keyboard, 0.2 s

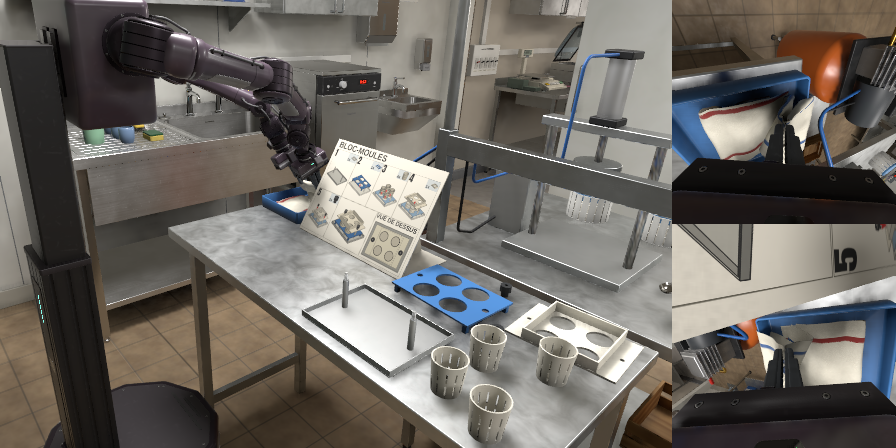R -34 550 1612, 31 90 31, -75 43 -50, 2. L -94 556 1698, 49 87 1, 75 -43 50, 2. Base. Camera 1501, 2 39 92, 100 -4 0

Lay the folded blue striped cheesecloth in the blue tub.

R> a18 f19 s16 k1 q3 j2 x2 L> a20 f17 s17 k1 q2 j2 x2
